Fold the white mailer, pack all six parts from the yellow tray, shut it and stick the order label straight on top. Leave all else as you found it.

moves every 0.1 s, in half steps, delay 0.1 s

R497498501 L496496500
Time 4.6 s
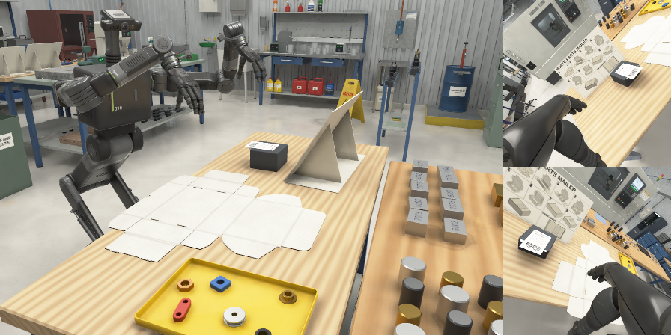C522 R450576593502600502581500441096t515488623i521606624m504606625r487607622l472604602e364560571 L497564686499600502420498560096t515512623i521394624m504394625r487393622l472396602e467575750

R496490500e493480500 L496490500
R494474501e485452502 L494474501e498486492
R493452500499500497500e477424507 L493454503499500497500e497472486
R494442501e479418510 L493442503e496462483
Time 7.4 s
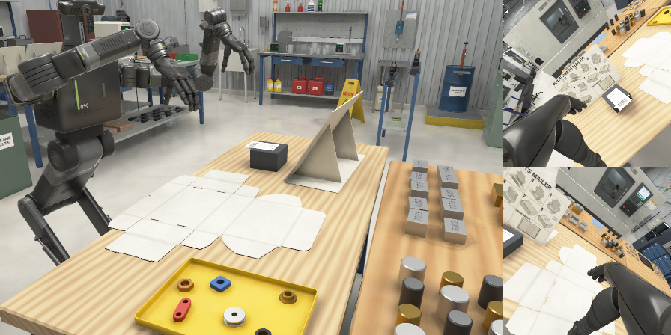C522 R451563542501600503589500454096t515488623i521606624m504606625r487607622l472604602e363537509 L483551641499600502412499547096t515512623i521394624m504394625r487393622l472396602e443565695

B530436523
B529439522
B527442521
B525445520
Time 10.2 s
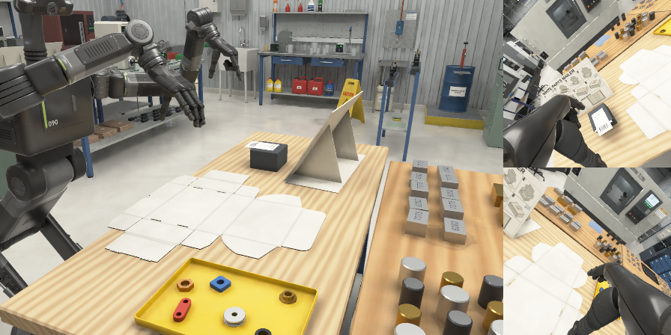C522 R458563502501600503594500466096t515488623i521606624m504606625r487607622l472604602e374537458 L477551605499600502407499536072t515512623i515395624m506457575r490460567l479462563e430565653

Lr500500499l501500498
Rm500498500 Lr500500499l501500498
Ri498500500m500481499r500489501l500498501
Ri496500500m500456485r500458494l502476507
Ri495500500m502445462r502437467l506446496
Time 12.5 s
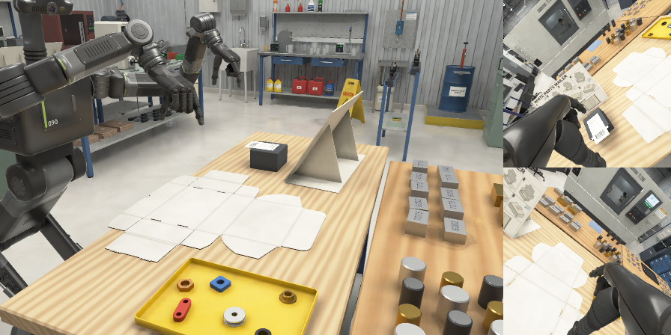C522 R458563502501600503594500466072t515488623i515606624m506543574r490540566l479539560e374537458 L480559596501600501414500550055t515503624i515411624m506456575r490460566l479461560e429567654

L526572422495542497500t500490495i501511484
L523570422494540494500t500488487i501510487
L522568424494540494500t500488484i500503493
L525570423496540495500t500490487i500503498e510544450
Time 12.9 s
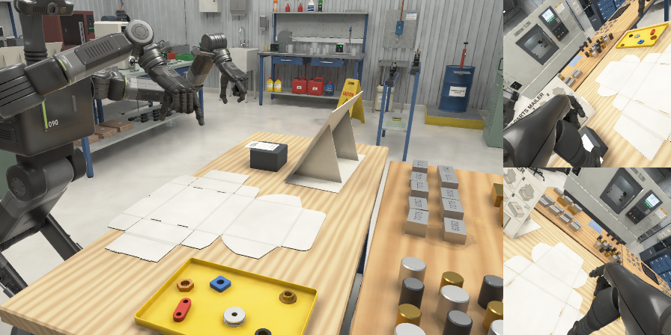C522 R458563502501600503594500466072t515488623i515606624m506543574r490540566l479539560e375537458 L485573581503600497431504572033t516488613i516424608m506456575r490460566l479461560e431575649

L525568423495540497500t500499500i501504499l500499499e513542442
L526570422495540497500t500495503i502510497m500500497r500499498l500500498
L525570423496540495500t500497498i500501500m500500499r500499500l500500499
L525568423496540495500t500498495i499497501r500500501
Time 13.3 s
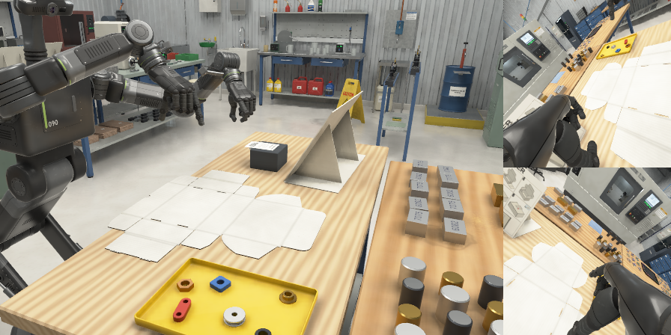C522 R458563502501600503594500465072t515488623i515606624m506543574r490540566l479539560e375537458 L491588567503600494453507588023t516481611i517430606m506456573r490459565l479461559e433582637

L523566427496538495500m500500502l500500501
L522558436496534495500t501500498i500499500m500500501
L512536458498522496500
L503512483t500499500
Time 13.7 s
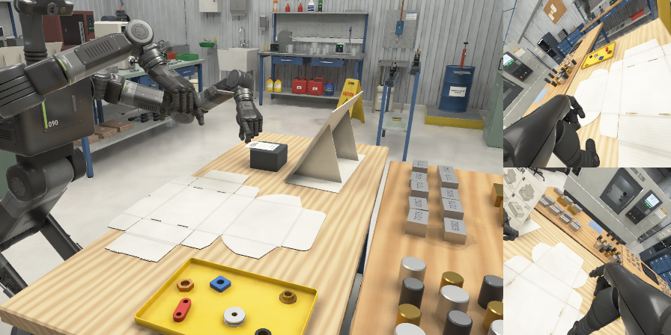C522 R458563502501600503594500466072t515488623i515606624m506543574r490540566l479539560e375537458 L495599555503600491474510596025t517481606i516426607m506456574r490460566l479461560e435584625

hold
Li500499500
hold
hold
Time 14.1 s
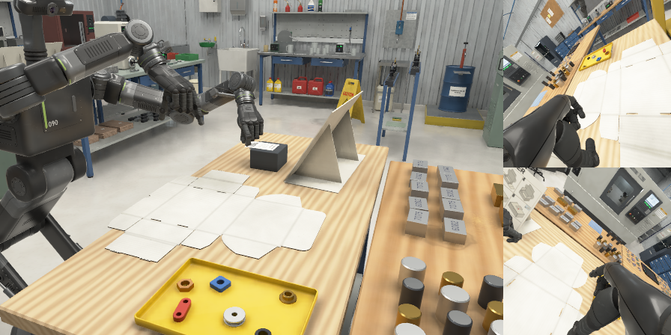C522 R458563502501600503594500466072t515488623i515606624m506543574r490540566l479539560e374537458 L495599555504599490475510596025t516481606i517425607m506456574r490460566l479461560e435584625

hold
L497494498
hold
hold
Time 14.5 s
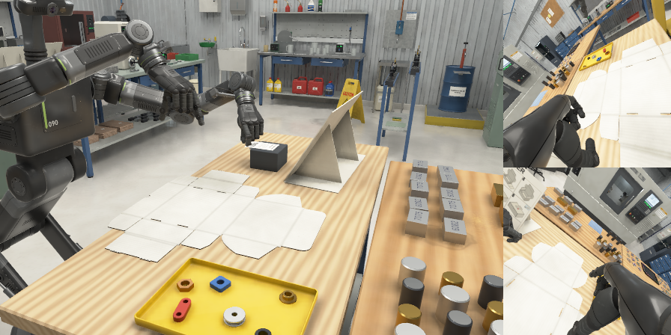C522 R458563502501600503594500466072t515488623i515606624m506543574r490540566l479539560e374537458 L495599554504599490475510596025t516481606i517425607m506456574r490460566l479461560e435584625

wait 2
R497500501502500501500
R498504506506498502500
R498510515512496500500
R497514524518494502500e497512493
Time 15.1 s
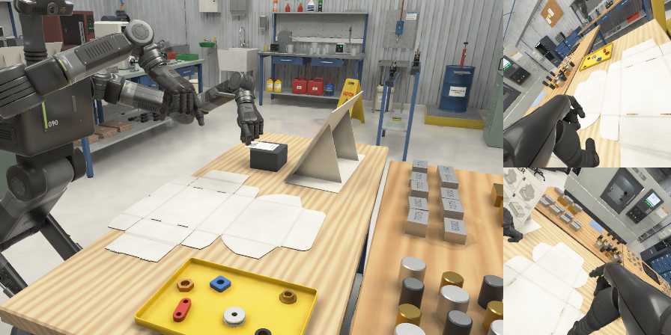C522 R458564503500600505594502466072t515488623i515606624m506543574r490540566l479539560e375538458 L495599554504599490475510596025t516481606i517425607m506456574r490460566l479461560e435584625

R494518532524494503500e497510493
R492522542532492506500e498518492
R490524550539492506500e499524490
R489522559546492506500e499528490
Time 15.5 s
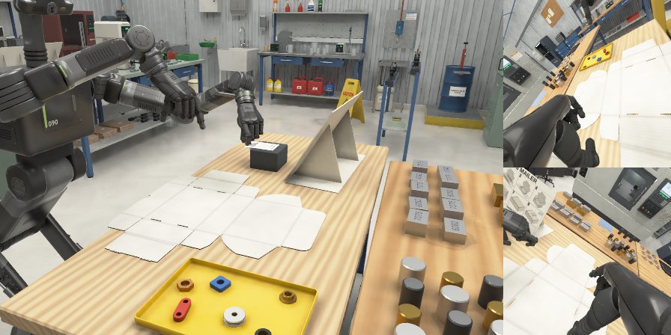C522 R457567511497597523595510472072t515488623i515606624m506543574r490540566l479539560e374541456 L495599554504599490475510596025t516481606i517425607m506456574r490460566l479461560e435583625

R485518564552494507500e498530489
R484508570560494510500e496532488
R480502573566496511500e494536487
R481492571574498514500e492546483
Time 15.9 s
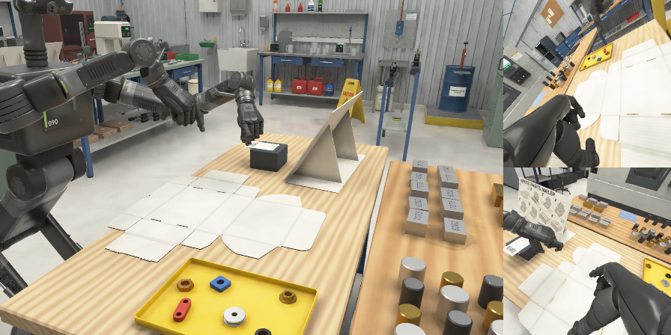C522 R454568525490583555595524482072t515488623i515606624m506543574r490540566l479539560e373547454 L495599554504599490475510596025t516481606i517425607m506456574r490460566l479461560e435584625

R483474568580502515500e489546484
R486464555584508517500e489550484
R492442547589512521500e487548487
R498426537595514525500e490550489
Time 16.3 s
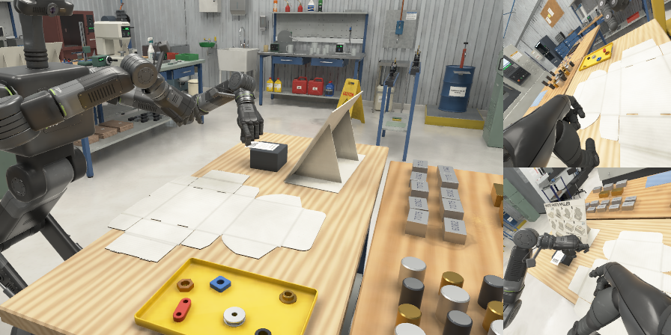C522 R452559538485541590592540497072t515488623i515606624m506543574r490540566l479539560e371556451 L495599554504599490475510596025t516481606i517425607m506456574r490460566l479461560e435584625

R511400524603518528500e495552497
R525382506608520531500e501554503
R537374479612522536500e504554509
R548382447615522542500e504554509
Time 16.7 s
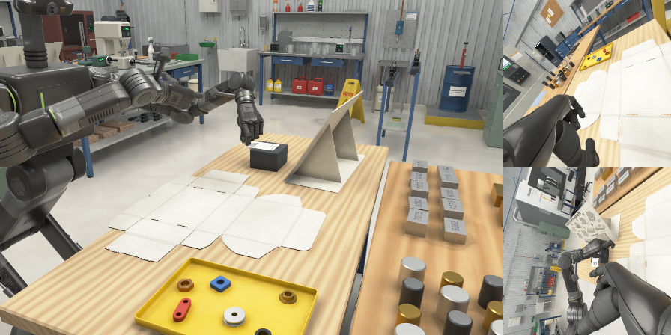C522 R456536538495472596583552519072t515488623i515606624m506543574r490540566l479539560e371565451 L495599554504599490475510596025t516481606i517425607m506456574r490460566l479461560e435584625

R558404416614522548500e502556511
R566430388615522554500e500558512
R572466371615522558500e498560515
R574502360613520564500e495560516
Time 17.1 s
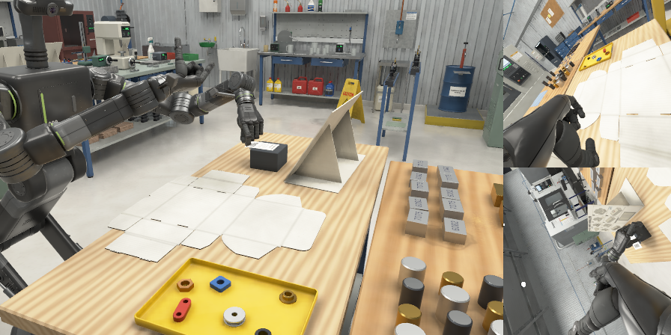C522 R471519516527418550570552549072t515488623i515606624m506543574r490540566l479539560e370575452 L495599554504599490475510596025t516481606i517425607m506456574r490460566l479461560e435584625

R574544357613518569500e494560517
R566580366609514571500
R557614380607510575500
R543638402604508575500e491556518
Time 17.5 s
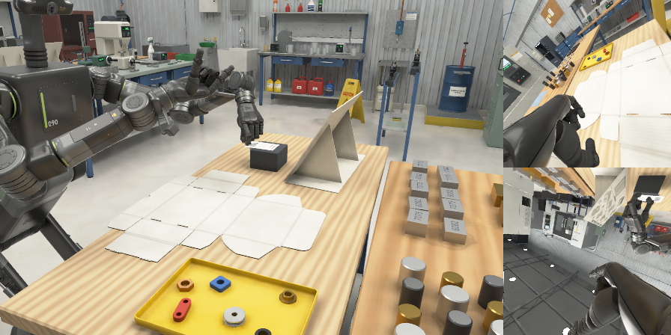C522 R487534486568429483555535576072t515488623i515606624m506543574r490540566l479539560e368586455 L495599554504599490475510596025t516481606i517425607m506456574r490460566l479461560e435583625

R529652421598506576500e492554521
R516658441591504577500e493546519
R501646453583502574500e494528513
R489636462578502575500e497514508
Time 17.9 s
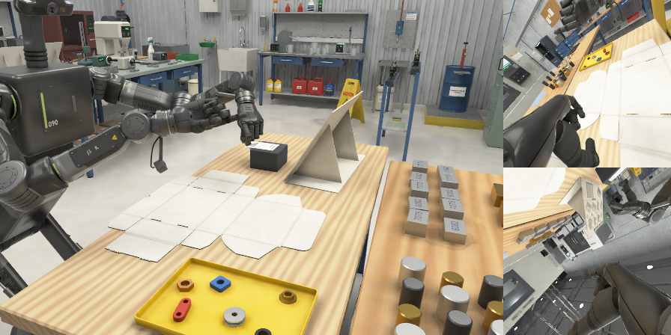C522 R491569473588494454547507588072t515488623i515606624m506543574r490540566l479539560e366594458 L495599554504599490475510596025t516481606i517425607m506456574r490460566l479461560e435584625

R474614462573504572500
R464592456567510571500
R454572449563516566500
R448554451559520564500
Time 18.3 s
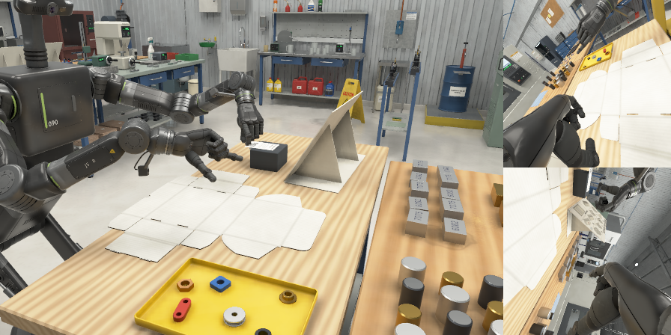C522 R483593467574556462552489585072t515488623i515606624m506543574r490540566l479539560e366593456 L495599554504599490475510596025t516481606i517425607m506456574r490460566l479461560e435584625

R444540457555520559500
R441526465551520554500
R441518474544518547500e499472483
R445510482540516542500e498472485
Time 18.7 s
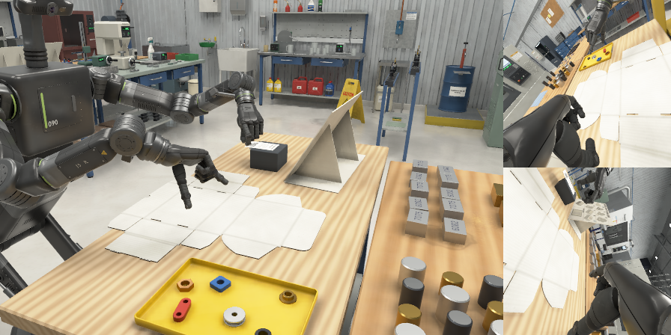C522 R470601462542589482568483571072t515488623i515606624m506543574r490540566l479539560e366588453 L495599554504599490475510596025t516481606i517425607m506456574r490460566l479461560e435584625

R450502485534514536500
R456498491530510531500
R462496493523508527500
R468494494519506522500
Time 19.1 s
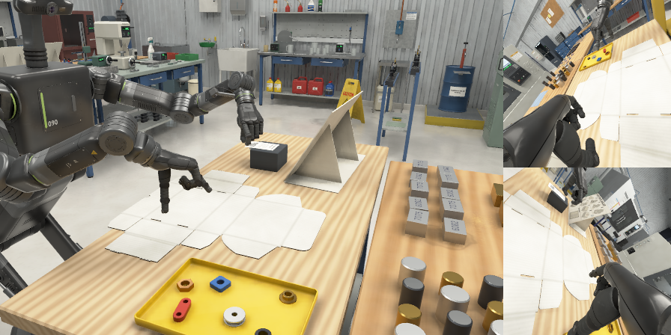C522 R460601461518598501577485562072t515488623i515606624m506543574r490540566l479539560e365584451 L495599554504599490475510596025t516481606i517425607m506456574r490460566l479461560e435583625

R476494497514506516500
R484496499508504510500
hold
R496496500502500501500
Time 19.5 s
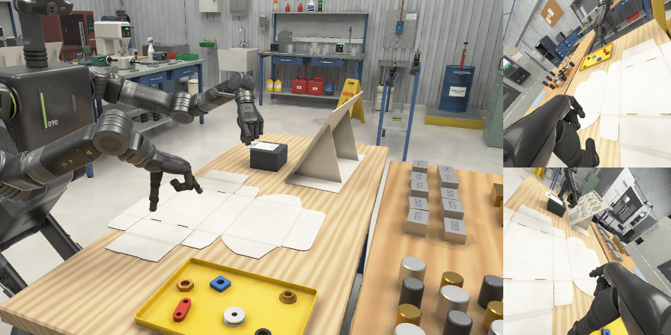C522 R455600461509599509581488558072t515488623i515606624m506543574r490540566l479539560e365583451 L495599554504599491475510596025t516481606i517425607m506456574r490460566l479461560e435583625

hold
hold
R499498502
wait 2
R496496502
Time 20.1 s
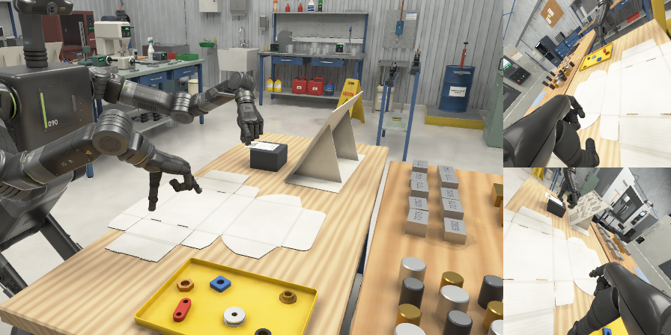C522 R455600461509599509581488558072t515488623i515606624m506543574r490540566l479539560e365583451 L495599554504599490475510596025t516481606i517425607m506456574r490460566l479461560e435583625

hold
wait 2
Rt500503501i500497501
Rt500509502i500492502
Rt500511501i500489501
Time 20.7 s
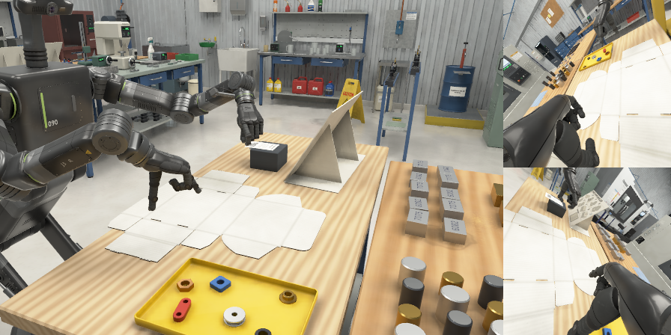C522 R455600461509599509581488558066t515491624i515602625m506543574r490540566l479539560e365583451 L495599554504599490475510596025t516481606i517425607m506456574r490460566l479461560e435583625

Rt500512500i500487499
Rt500509497i500489493
Rt500509492i500488486
Rt500512484i500489484
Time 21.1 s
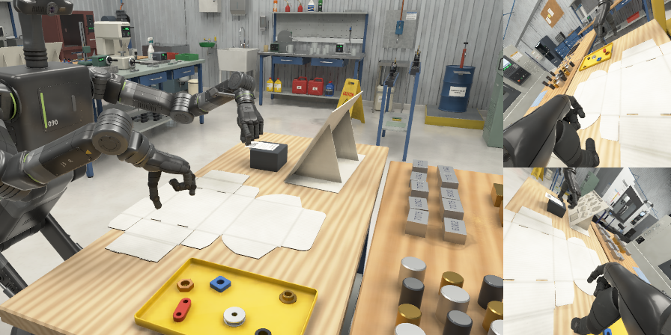C522 R455600461509599509581488558042t515506622i515584618m506543574r490540566l479539560e365583451 L495599554504599490475510596025t516481606i517425607m506456574r490460566l479461560e435583625

Rt501510485i501491489
Rt500508491i500497496
Rt500504496i500498499
Rt500502499
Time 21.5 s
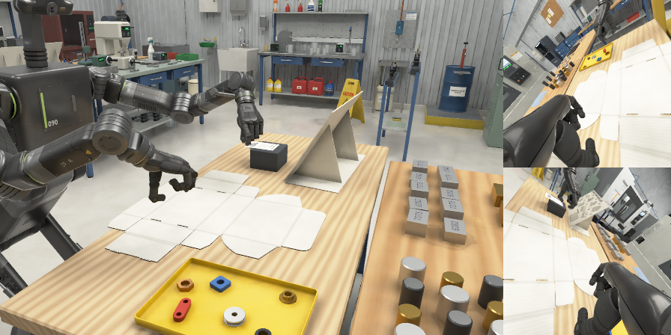C522 R455600461509599509581488558026t516518607i516576607m506543574r490540566l479539560e365583451 L495599554504599490475510596025t516481606i517425607m506456574r490460566l479461560e435583625

Rt500502499i501495499m500500499r500500499l500500499
Ri500499500m501500500r499500500l501500500
Rt500503500i500498500m500500499r500500499
Rt501500500i500502501m500500501r500500501
hold
Rt500499500
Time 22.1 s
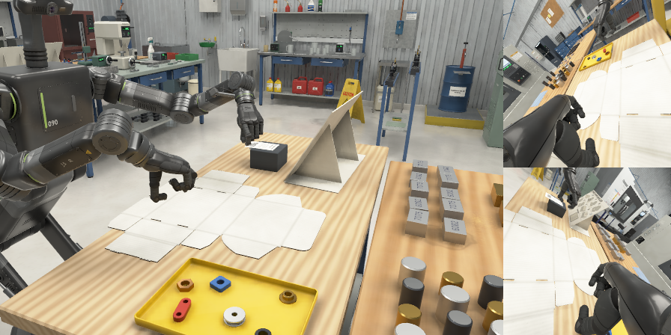C522 R455600461509599509581488558024t517519606i517574608m506543575r490540566l479539560e365583451 L495599554504599490475510596025t516481606i517425607m506456574r490460566l479461560e435583625

hold
R508524505500498500500 L504524493500502500500
R523564508500494500500 L513564482500506500500
R537600512500490500500 L522600473500510500500
R541610510500488500500 L525612471500512500500
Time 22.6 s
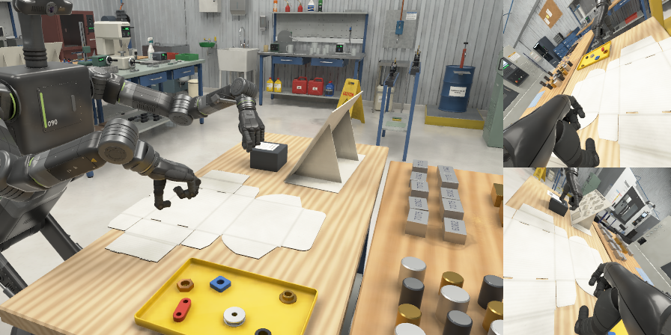C522 R459610462508599510579488561025t516519607i517575608m506543575r490540567l479539560e368586454 L498609552503599490478510597025t516481606i517425607m506456574r490460566l479461560e435586621

R536604511500490500500 L520606475500510500500
R525596509498494499500 L512598481498506499500
R512580507 L505580489
R504564505 L499562494
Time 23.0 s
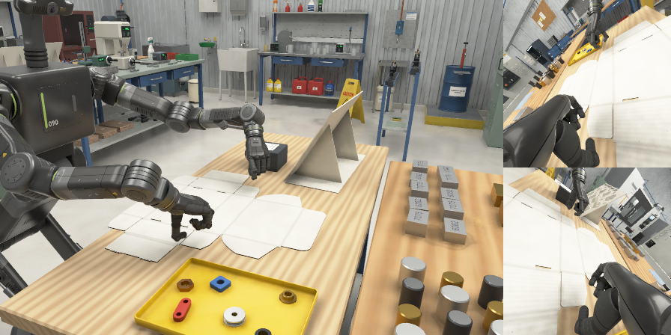C522 R465628463507599510576488564025t516519607i517575608m506543575r490540567l479539560e373587460 L501628548502599490483511598025t516481606i517425607m506456574r490460566l479461560e434589614

R501538506 L497538493501500498500
R502518508 L495518492
R504502512 L494502487
R503500514 L492500486
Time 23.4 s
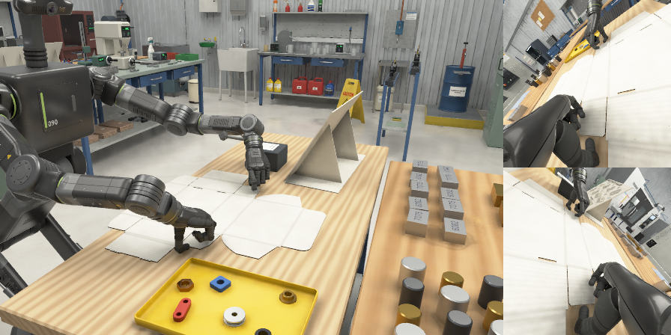C522 R466635465508599510575488564025t516519606i517575608m506543575r490540567l479539560e375590464 L501635546503599490483510598025t516480606i517425607m506456574r490460566l479461560e433591611

R501496513 L493496489
R501490510t501500500 L495490492t502500500
R502480508t502501500 L495480492
R502468511 L495468490
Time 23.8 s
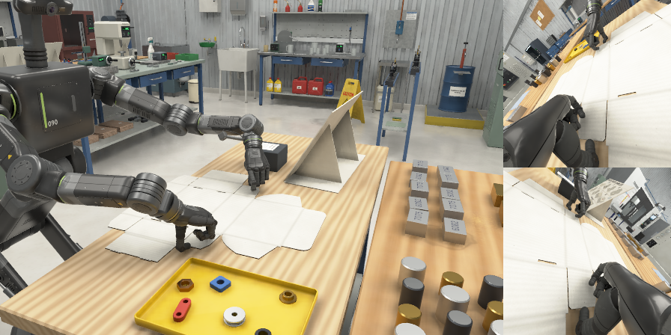C522 R466634466507599509576488565026t515518607i517575608m506543575r490540567l479539560e375590464 L501634545503600490483510598027t515482607i517425607m506456574r490460566l479461560e433591610

R502458515t503502499 L492458486
R503454521t503503498 L488454481t503498499
R507454526503504499500t504503498 L487454475500496500500t503497499
R511456531503512499500t504504498 L486456470499488502500
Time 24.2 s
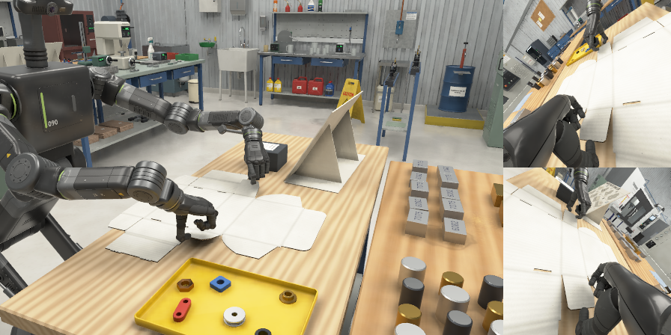C522 R467626467508599509576488564026t515518607i517575608m506543575r490540567l479539560e375588463 L500626543503599490483510598027t515483607i517425607m506456574r490460566l479461560e434589611

R515464536503518499500t505504498e498500496 L485464464497482501500t505496499
R517474541500520500500 L483474459497480501500t505496499
R519488545500518500500t505502499 L481488455499482502500
R522498544502520501500 L482498450499480502500t506497499e498508492
